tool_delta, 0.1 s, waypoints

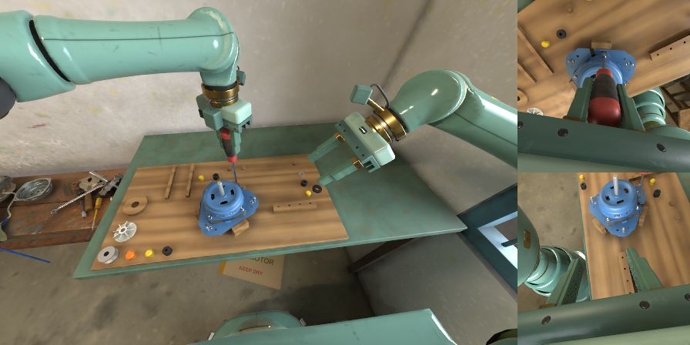R 131 278 256, -70 71 -9, -12 1 99, 58. L -72 284 336, 0 100 0, 83 0 -55, 29. Base. Camera 525, 0 75 66, 100 0 0

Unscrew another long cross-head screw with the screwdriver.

R500500500 L500499501500500611471 B500500500
